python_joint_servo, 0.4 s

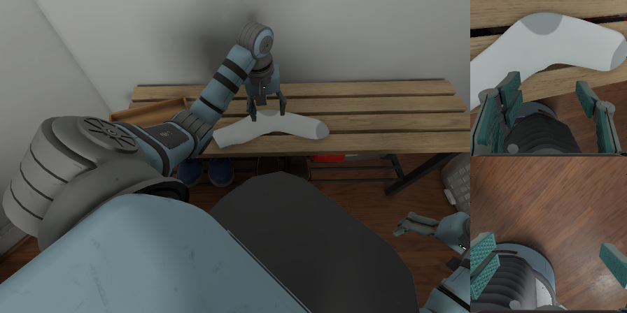R joints 32 0 83 0 -115 0, 454 -212 490, 0 0 -100, 0 -100 0, 120. L joints 34 22 90 32 -114 44, 473 297 557, 16 -16 -97, 62 -75 23, 70. Torso joints 13. Camera 82 47 1079, 36 35 -86, 69 -72 -1
right.servo_j([0.556, 0.000, 1.453, -0.001, -1.999, 0.000])
right.gripper.move(0.120)
left.servo_j([0.592, 0.387, 1.574, 0.561, -1.983, 0.772])
left.gripper.move(0.070)
torso.move(0.013)

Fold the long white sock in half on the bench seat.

left.servo_j([0.735, 0.273, 1.164, 0.281, -1.846, 0.592])
